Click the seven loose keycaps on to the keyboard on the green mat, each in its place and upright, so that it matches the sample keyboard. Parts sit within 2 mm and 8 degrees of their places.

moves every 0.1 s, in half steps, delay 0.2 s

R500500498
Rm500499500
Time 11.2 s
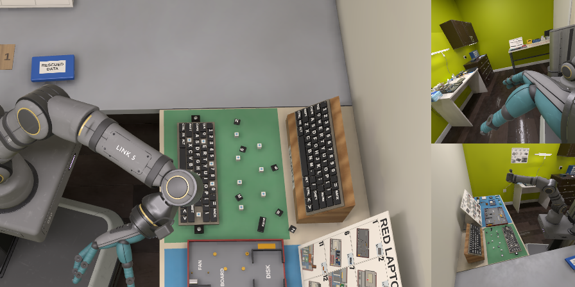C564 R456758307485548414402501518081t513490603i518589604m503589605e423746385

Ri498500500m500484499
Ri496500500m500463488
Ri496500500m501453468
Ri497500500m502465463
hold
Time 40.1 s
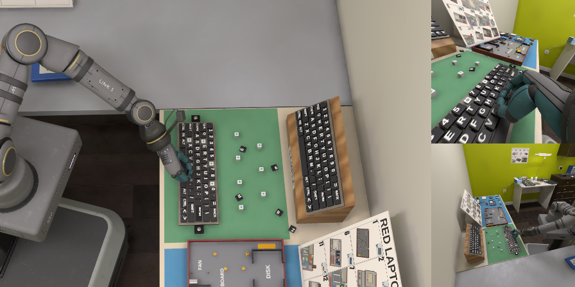C564 R492854400559581503506500400000t515532591i516543592m505537563e399774442

R500512498t501503498i501496498m500500499
R500512498t501506496i501493495m500500497
R500512498t501509495i502490494
Ri501491494m500500497
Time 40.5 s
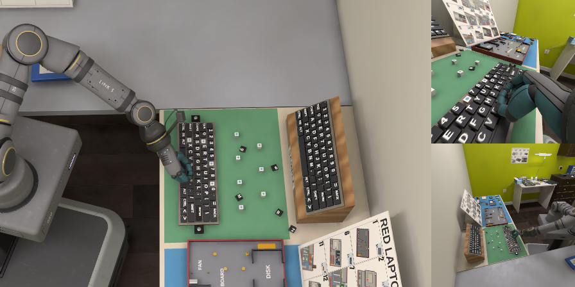C564 R492855400559581503506500400000t515534590i517542592m505537562e399775442

Rm500500497
hold
R500510498m500500497
hold
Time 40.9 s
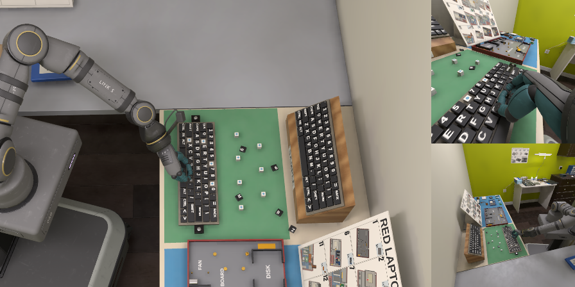C564 R492856400559581503506500400000t515534589i516542591m505537558e399775442

Rm500500498
R500508498m500500498
R500500498m500500498
R503492496500498500500i502492495
R517480492501490496500t500503498i500498497m500500501
R536468487501480492500t500494501i499509500m500498503
R560466478502464486500t499487502i498516500m500500506
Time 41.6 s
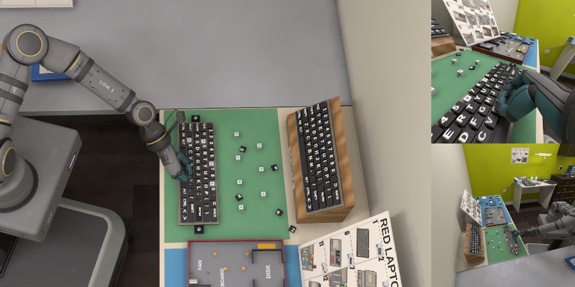C564 R492855400559581503506500400000t515534589i516542591m505537554e399775442

R579470470504448482500i498515501m500500504
R587476466505438480500t500490502m500500503
R588480462507432481500t500496499m500500504e593474440
R582484461508428483500t500498499e603476423
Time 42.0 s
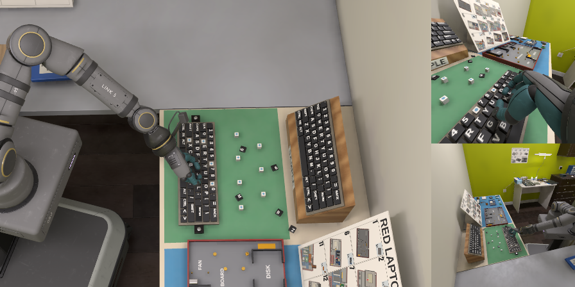C564 R500851398562577513521500402009t514524591i515555591m505536559e403772440

R576488460510424483500e609484408
R568490459512422487500e611494394
R560492458512418489500e609510386
R551494454511416491500e603526381
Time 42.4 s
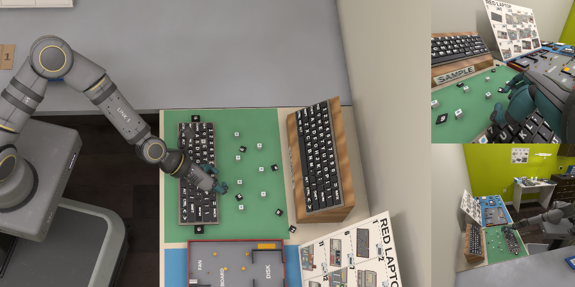C564 R513848394559571538555499417015t514520590i514559592m505536563e418769430

R539498453511414493500e595548380
R525502449510414497500
R511506449508414499500
R498508453504420501500
